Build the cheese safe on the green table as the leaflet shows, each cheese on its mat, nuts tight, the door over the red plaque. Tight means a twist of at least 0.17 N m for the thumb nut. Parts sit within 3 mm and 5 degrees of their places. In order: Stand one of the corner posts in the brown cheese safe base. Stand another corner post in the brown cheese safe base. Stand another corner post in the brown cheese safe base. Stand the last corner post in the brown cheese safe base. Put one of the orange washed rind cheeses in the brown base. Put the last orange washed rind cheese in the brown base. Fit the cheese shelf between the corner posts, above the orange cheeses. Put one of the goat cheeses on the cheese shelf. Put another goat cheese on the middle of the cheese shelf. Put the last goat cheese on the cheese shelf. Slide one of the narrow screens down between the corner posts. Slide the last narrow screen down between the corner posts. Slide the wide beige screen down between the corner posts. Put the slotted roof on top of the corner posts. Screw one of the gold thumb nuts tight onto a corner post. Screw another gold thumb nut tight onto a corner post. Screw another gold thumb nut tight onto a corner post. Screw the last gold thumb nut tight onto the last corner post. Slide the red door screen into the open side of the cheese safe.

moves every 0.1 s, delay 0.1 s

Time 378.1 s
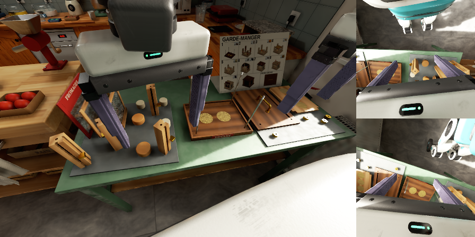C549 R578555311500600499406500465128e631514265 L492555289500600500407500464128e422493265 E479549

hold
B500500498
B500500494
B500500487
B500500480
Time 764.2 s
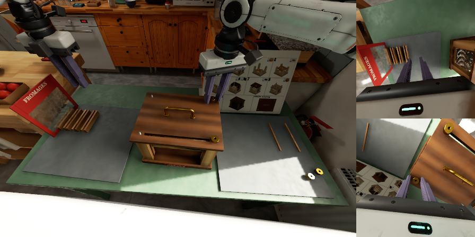C553 R533587338500600500411500455035e591522290 L411581352501600500599499489027e382515281 E506553

R500500500500446499500e499503501
R500500500500446499500e499503501
R500500500500445500500e500503501
R500501500500445500500e501503500
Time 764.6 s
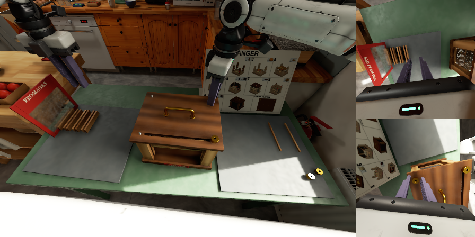C553 R532587338501600500473500404035e591524290 L411581352501600500599499489027e382515281 E506553

R500501500500446500500e500503500
R500500500500446500500e500503501
R500499500500445500500e500503501
R500500500500445500500e501502500
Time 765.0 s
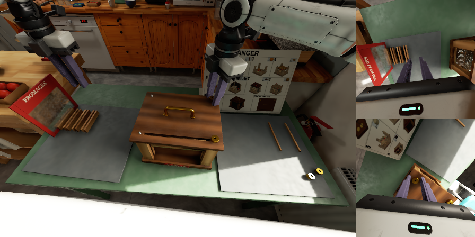C553 R533587337501600501553500415035e591525290 L411580352501600500599499489027e382515281 E506553

R501501500500446500500e500502500
R500500501500446500500e500502500
R500499500500446500500e500502501
R499500500500446500500e500502501
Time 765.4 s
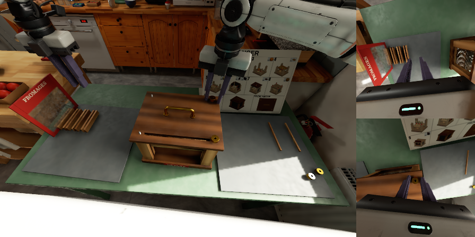C553 R533587337500600501598500481035e591526291 L411580352501600500599499489027e382515281 E506553

R500500500500445500500e500503500
R500500500500449500500e500502500
R500499500500469500500
R500499500500489500500
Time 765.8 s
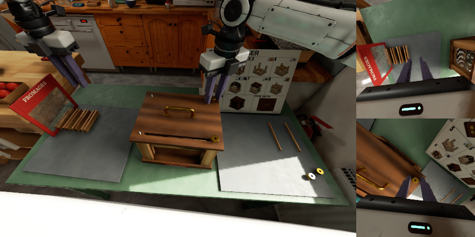C553 R533587337500600501588500548035e591526291 L411580352501600500599499489027e382515281 E506553

hold
hold
R500501500500501500493
hold
hold
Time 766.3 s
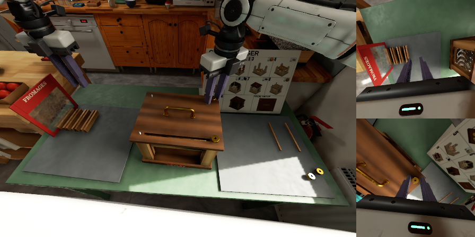C553 R533587337500600501587500549035e591526291 L411580352501600500599499489027e382515281 E506553

R500500500500500500504
R500500500500500500493
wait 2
R500500500500500500504
hold
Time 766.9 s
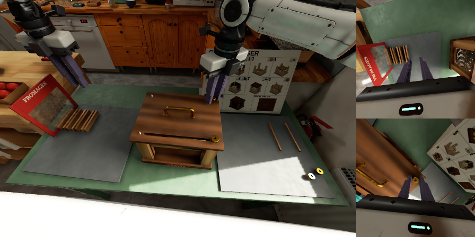C553 R533587337500600501587500549027e591526291 L411580352501600500599499489027e382515281 E506553

R501500500500500500493
hold
hold
R500500500500500500504
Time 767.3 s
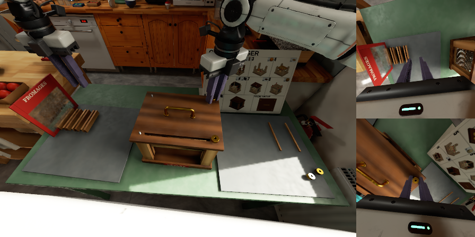C553 R533587337499600501587500549021e591526291 L411580352501600500599499489027e382515281 E506553

hold
R501500500500501500504
R501500500500508500500
R501500500500517500500
R501501501500532500500
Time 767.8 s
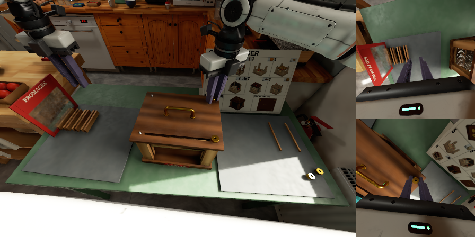C553 R533587337499600501593500537021e591526291 L411580352501600500599499489027e382515281 E506553

R501501501500545500500
R501501501500551500500e500496500
R501501501500552499500e500495500
R501501501500552499500e500497500
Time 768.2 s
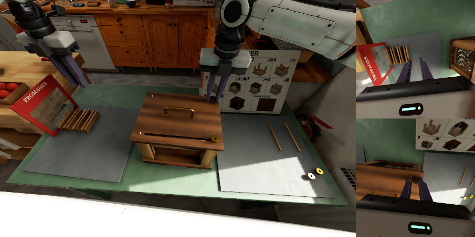C553 R533587337500600501594500467021e591526291 L411580352501600500599499489027e382515281 E506553

R501500501500552499500e500497500
R501500501500552500500e501497499
R501500500501551500500e501497499
R501500500501551500500e500497500
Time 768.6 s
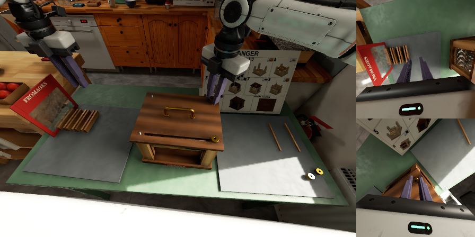C553 R532587338501600501543500410021e591524291 L411580352501600500599499489027e382515281 E506553

R501500500500552500500e500497500
R501500500500552500500
R501500500500551500500
R501500500500551500500
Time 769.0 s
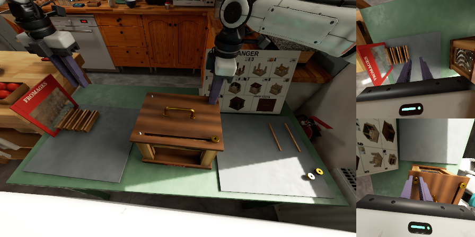C553 R532587338501600500467500406021e591524290 L411581352501600500599499489027e382515281 E506553

R501500500500551500500e499495500
R501500500500552500500e499494500
R501500501500552500500e500495499
R501500501500551500500
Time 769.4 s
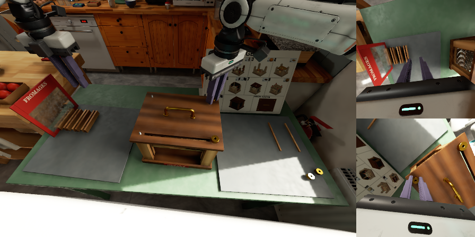C553 R533587338501600499410500456021e591522290 L411581352501600500599499489027e382515281 E506553

R501500500500551500500
R501500500500552500500
R501500500500552500500e500494499
R501500500500551500500e500493499
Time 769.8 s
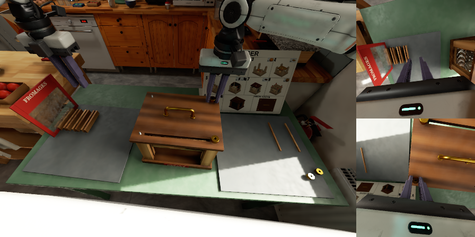C553 R533587338500600499405500533021e591521290 L411581352501600500599499489027e382515281 E506553

R501500500500551500500e500495499
R501500500500552500500e500496499
R501500500500552500500e500495499
R501500500500551500500
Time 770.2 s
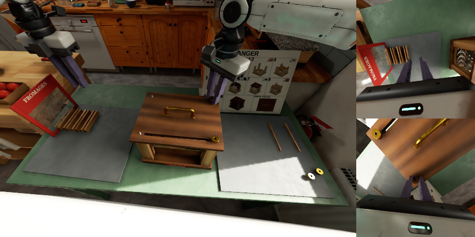C553 R533587338499600499456500590021e591519290 L411581352501600500599499489027e382515281 E506553

R501500500500549500500
R501500500500536500500
R501500500500521500500
R501500500500512500500
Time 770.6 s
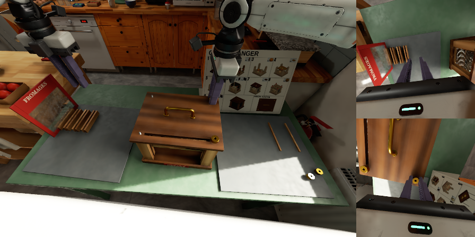C553 R533587338499600500509500600021e590518290 L411581352501600500599499489027e382515281 E506553

R501500500500508500500
hold
hold
R501500500500500500514
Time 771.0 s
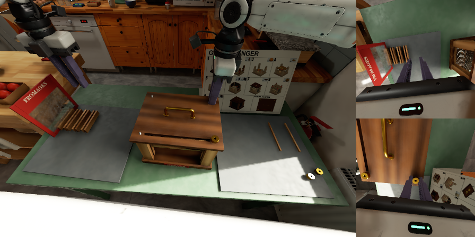C553 R533587338499600500517500599021e590518290 L411581352501600500599499489027e382515281 E506553

hold
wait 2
R501500500
hold
R500500500500496500500
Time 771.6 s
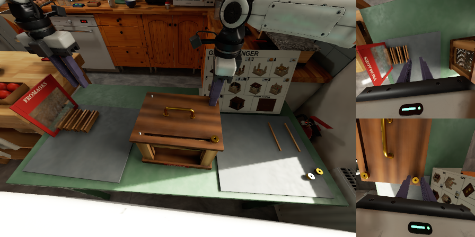C553 R533588338499600500517500599035e591518290 L411581352501600500599499489027e382515281 E506553

R500500500500479500500e499499500
R500500500500460500500e499500500
R499500500500451500500e500503501
R499500500500449500500e500504501
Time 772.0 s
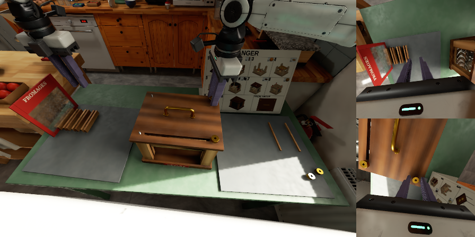C553 R533587338499600500476500597035e591518290 L411580352501600500599499489027e382514281 E506553

R500500500500449500500
R500500500500449500500
R500500500500450500500
R500500499500450499500e500502501
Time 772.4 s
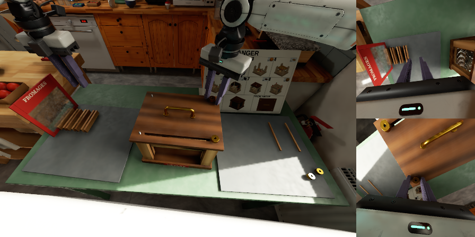C553 R533587338499600499415500552035e591521290 L411580352501600500599499489027e382515281 E506553

R500500500500449499500e500501501
R500500500500449500500e501502500
R500501500500450500500e501503500
R500500500500450500500e500503501
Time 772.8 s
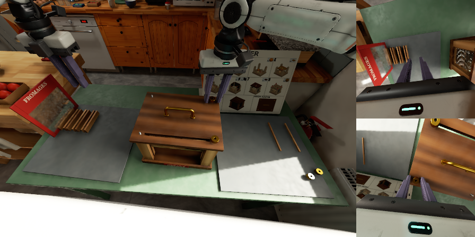C553 R533588338500600499402500478035e591522290 L411581352501600500599499489027e382515281 E506553

R500500500500449500500e499503501
R500500500500449500500e499503501
R500500500500450499500e499503501
R500500500500450499500e499503501
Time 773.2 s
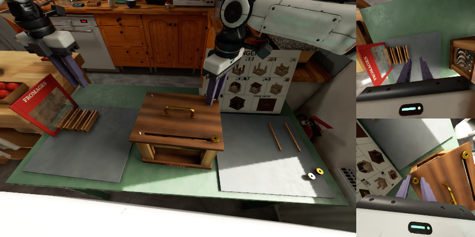C553 R533587338501600500445500416035e591523290 L411580352501600500599499489027e382515281 E506553

R499500500500449500500e500503501
R500500500500449500500e501502500
R501499500500449500500e501502500
R500500500500450500500e500502500
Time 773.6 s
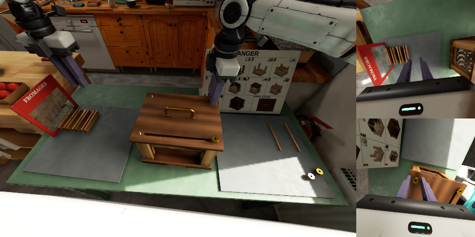C553 R533588338501600501519500402035e591525290 L411581352501600500599499489027e382515281 E506553

R500500500500450500500e500502500
R500500500500449500500e500502501
R500500500500449500500e500502501
R500500500500450500500e500502501
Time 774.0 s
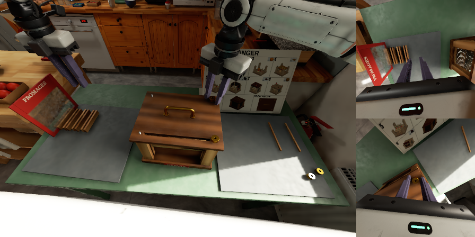C553 R533587337501600501582500443035e591525291 L411580352501600500599499489027e382515281 E506553

R500500500500450500500e500503500
R500500501500449500500e500502500
R500500501500449500500e500502500
R500500500500453500500e501502500
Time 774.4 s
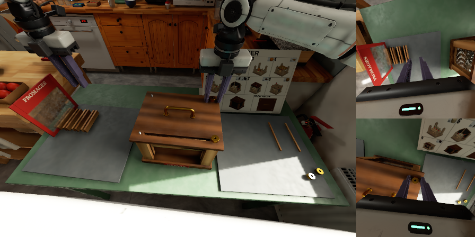C553 R533587338500600501599500516035e591526291 L411580352501600500599499489027e382515281 E506553

R500501500500471500500
R501500500500490500500
hold
R500500500
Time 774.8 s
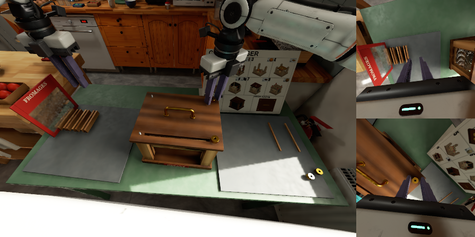C553 R533588338500600501587500550035e591527291 L411581352501600500599499489027e382515281 E506553

R500500500500500500493
hold
hold
hold
R500500500500500500493
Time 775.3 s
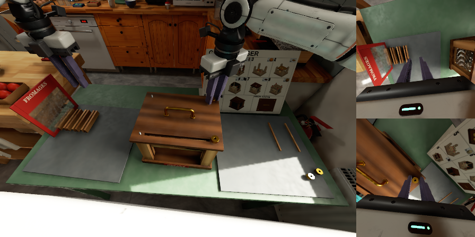C553 R533587338500600501587500550028e591527291 L411581352501600500599499489027e382515281 E506553

hold
R501500501500501500493
hold
R501500501500501500500
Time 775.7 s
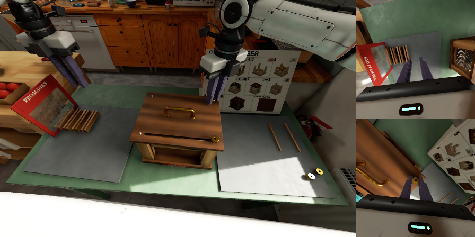C553 R533588337499600501587500550021e591527291 L411581352501600500599499489027e382515281 E506553

R501501501500508500500
R501501501500517500500
R501501501500532500500
R501501501500545500500e500497500
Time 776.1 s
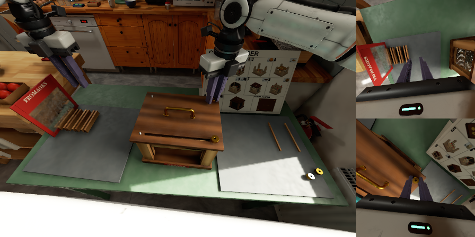C553 R533588337499600501594500533021e591527291 L411581352501600500599499489027e382515281 E506553

R502501501500551499500e500495499
R502501501500552499500e501497499
R502501501500553499500e501498500
R502501501500553499500e500498500
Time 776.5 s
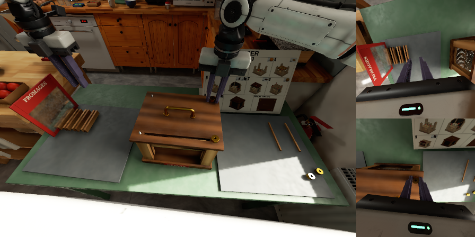C553 R533587337500600501591500459021e591526291 L411580352501600500599499489027e382515281 E506553

R502501500500552499500e500498500
R502501500500552499500e501497499
R501501500500552500500e500497500
R501500500500552500500e500498500
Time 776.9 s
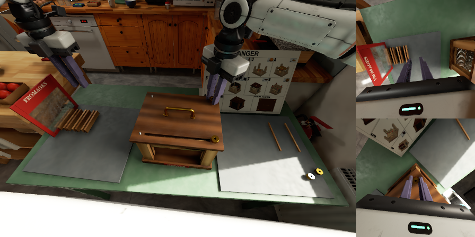C553 R532588338501600501536500407021e591525290 L411581352501600500599499489027e382515281 E506553

R501501500500552500500e500498500
R501501500500552500500e501497499
R501500500500552500500e501497499
R501500500500552500500e500497499
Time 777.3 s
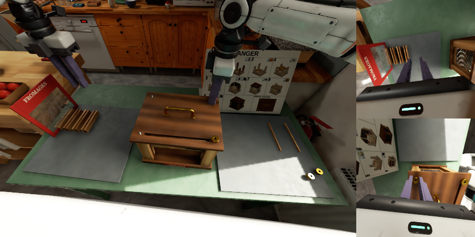C553 R532588338501600500459500409021e591524290 L411581352501600500599499489027e382515281 E506553

R501500500500551500500e500497499
R501500500500551500500e500497500
R501500500500552500500e500496500
R501500500500552500500e500496499
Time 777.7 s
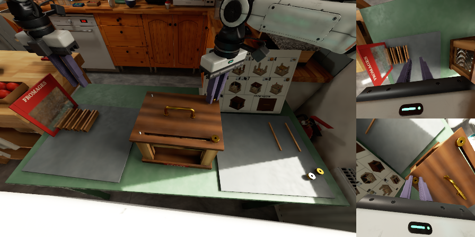C553 R533588338501600499407500464021e591522290 L411580352501600500599499489027e382515281 E506553

R501500500500551500500e500497499
R501500500500551500500e501497499
R501500500500552500500e501496499
R501500500500552500500e501496499
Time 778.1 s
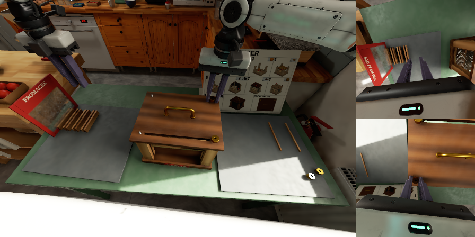C553 R533588338500600499409500541021e591521290 L411580352501600500599499489027e382515281 E506553

R501500500500551500500e501496499
R501500500500551500500e501496499
R501500500500552500500e500495499
R501500500500549500500
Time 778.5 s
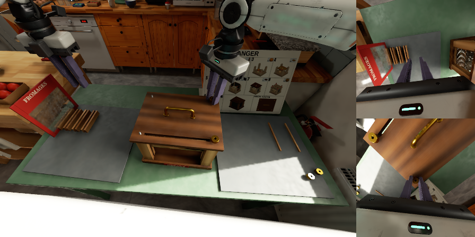C553 R533588338499600499464500593021e591519290 L411581352501600500599499489027e382515281 E506553

R501500500500536500500
R501500500500522500500
R501500500500512500500
R501500500500507500500
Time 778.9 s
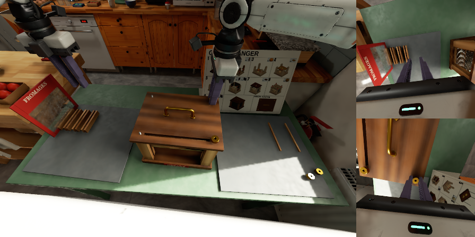C553 R533588338499600500511500599021e590518290 L411581352501600500599499489027e382515281 E506553

R501500500500504500500
hold
hold
R501500500500500500514
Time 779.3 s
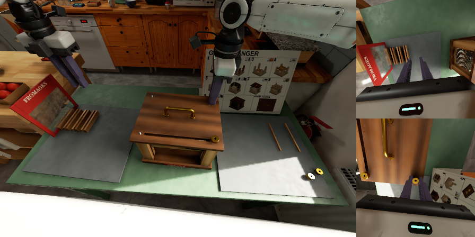C553 R533588338499600500516500599021e590518290 L411581352501600500599499489027e382515281 E506553

hold
hold
hold
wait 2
R500500500500496500500
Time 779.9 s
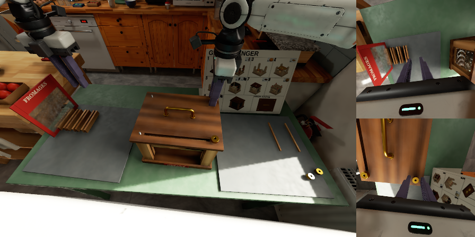C553 R533588338499600500516500599035e591518290 L411581352501600500599499489027e382515281 E506553

R500500500500477500500
R500500500500456500500e500502500
R500500500500447500500e500502501
R499500500500446500500e500503501
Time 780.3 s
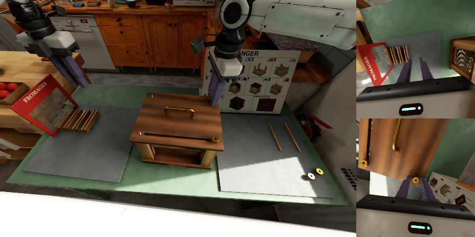C553 R534587338499600500472500596035e591519290 L411580352501600500599499489027e382515281 E506553

R499500500500445500500e500504501
R500500500500445500500e500504501
R500499500500446500500e500504501
R500499500500446499500e500504501
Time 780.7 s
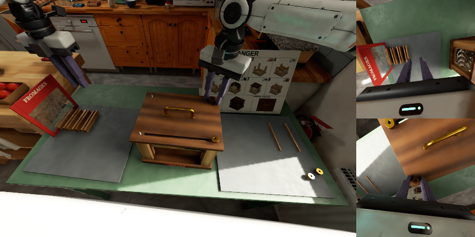C553 R533588338500600499410500544035e591521290 L411581352501600500599499489027e382515281 E506553

R501500500500445499500e500504501
R500500500500445500500e500503501
R500500500500446500500e500503501
R500501500500446500500e500503501
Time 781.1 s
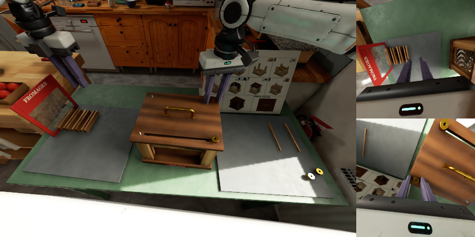C553 R533587338501600499407500463035e591523290 L411581352501600500599499489027e382515281 E506553

R500501500500446500500e500503501
R500500500500446500500e499503501
R500500500500445499500e499503501
R500500500500445499500e499503501
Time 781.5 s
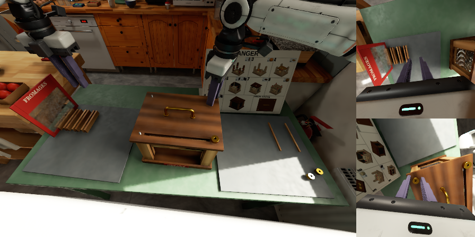C553 R533587338501600500464500407035e591524290 L411580352501600500599499489027e382515281 E506553

R500500500500446500500e500503501
R500500500500446500500e501503500
R500500500500445500500e500502500
R500500500500445500500e500502500
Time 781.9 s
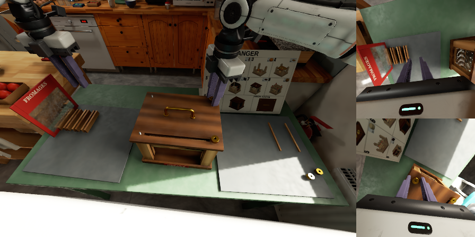C553 R533588338501600501545500411035e591525291 L411580352501600500599499489027e382515281 E506553

R500500500500446500500e501502500
R500500500500446500500e500502501
R500500500500446500500e500503501
R500500500500445500500e501503500
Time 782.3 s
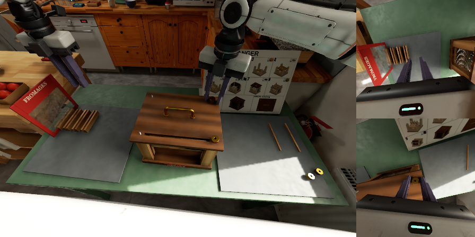C553 R533588337500600501596500472035e591526291 L411581352501600500599499489027e382515281 E506553

R500500500500445500500e500502500
R500500500500450500500e500502500
R500500500500469500500e500501500
R500500500500489500500
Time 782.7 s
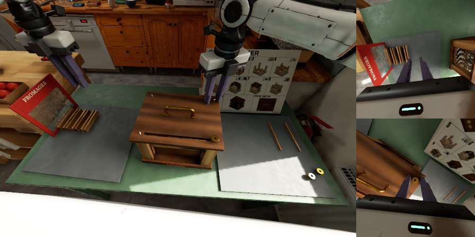C553 R533587337500600501589500546035e591526291 L411580352501600500599499489027e382515281 E506553

hold
hold
R500500500500500500493
hold
hold
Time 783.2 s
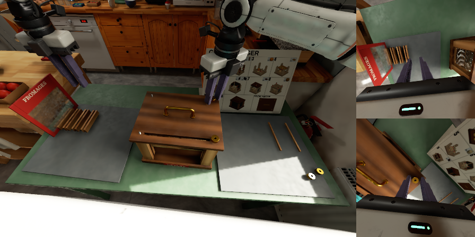C553 R533587337500600501587500550028e591526291 L411580352501600500599499489027e382515281 E506553

R500500500500500500493
hold
R501500501500501500493
hold
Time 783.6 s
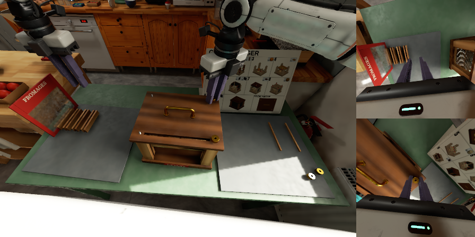C553 R533587337499600501587500550021e591527291 L411580352501600500599499489027e382515281 E506553

hold
R501500501500503500500
R501500501500522500500
R501500501500543500500
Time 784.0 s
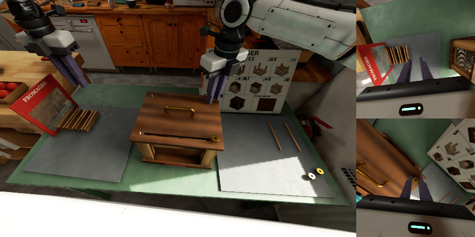C553 R533587337500600501593500537021e591527291 L411580352501600500599499489027e382515281 E506553

R501500501500552500500e500497500
R502500501500553500500e500495500
R502500501500554500500e501497499
R502500501500554499500e500498500
